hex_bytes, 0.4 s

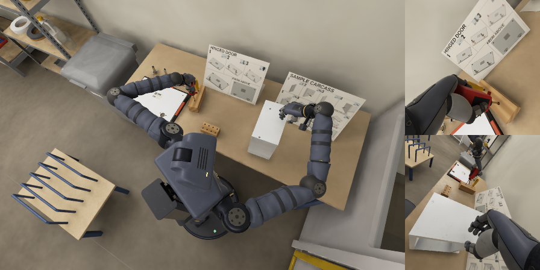R 319 974 494, -2 100 2, -73 -3 69, 21, tips 15 29 124, 21 65 125, 4 65 125, -13 66 122, -28 68 109. L -200 1067 801, -14 99 5, -57 -4 -82, 29, tips 36 -27 122, 18 -75 126, 3 -66 124, -12 -62 121, -28 -83 110. Base. Camera 1282, -10 91 40, 99 11 0

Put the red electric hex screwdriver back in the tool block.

800800800800800800C658008008008008008008008008008008008008008008008297EC93D800800800DB4800800800800800800800800800800800800800800800800800800
